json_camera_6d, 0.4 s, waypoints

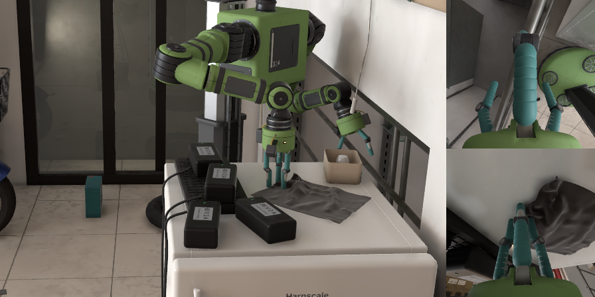R 139 87 1865, -1 96 29, 95 -8 29, 29. L 458 30 2352, 35 94 -2, -63 22 -75, 102. Camera 1513, 3 -95 -31
{"right": {"position": [0.139, 0.087, 1.865], "rotation": [-0.297, -0.277, 0.914, 0.955, -0.078, 0.287], "gripper": 0.029}, "left": {"position": [0.458, 0.030, 2.352], "rotation": [0.696, -0.268, -0.666, -0.629, 0.220, -0.746], "gripper": 0.102}}

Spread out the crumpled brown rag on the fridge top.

{"right": {"position": [0.140, 0.091, 1.865], "rotation": [-0.297, -0.277, 0.914, 0.955, -0.078, 0.287], "gripper": 0.021}, "left": {"position": [0.458, 0.031, 2.351], "rotation": [0.696, -0.267, -0.666, -0.629, 0.220, -0.746], "gripper": 0.102}}
